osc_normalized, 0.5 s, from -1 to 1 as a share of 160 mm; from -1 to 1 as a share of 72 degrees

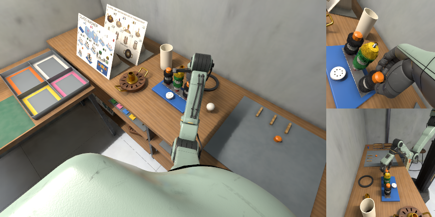R 621 333 155, 0 -1 -100, 84 54 0, 32, tips 13 31 147, 32 82 150, 7 82 149, -13 49 76. Base. Camera 83 48 767, 42 38 -82, 67 -74 0

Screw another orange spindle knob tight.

[-0.002, 0.002, 0.000, 0.001, -0.002, 0.136, 0.60, 0.030, 0.046, -0.005, -0.001, -0.028, 0.000, 0.001, -0.030, -0.005, 0.000, 0.000, 0.014, 0.000, 0.000, 0.000]
